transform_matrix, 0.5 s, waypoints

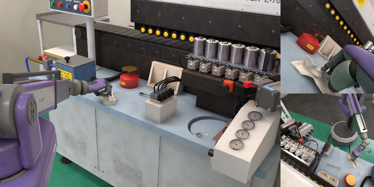R 300 752 58, 55 28 -79, 70 37 61, 0, tips 16 45 119, 24 57 122, 6 54 122, -8 28 64, -17 31 57. Camera 297 -590 669, 11 90 -41, 99 -11 2
matrix: -0.462 0.698 0.546 0.300 0.887 0.368 0.279 0.752 -0.006 0.614 -0.790 0.058; gripper: 0.000; thumb: 0.016 0.045 0.119; index: 0.024 0.057 0.122; middle: 0.006 0.054 0.122; ring: -0.008 0.028 0.064; little: -0.017 0.031 0.057

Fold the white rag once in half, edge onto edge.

matrix: -0.462 0.699 0.546 0.304 0.887 0.367 0.281 0.753 -0.004 0.614 -0.789 0.062; thumb: 0.016 0.041 0.120; index: 0.024 0.056 0.121; middle: 0.006 0.057 0.121; ring: -0.009 0.030 0.073; little: -0.017 0.030 0.064
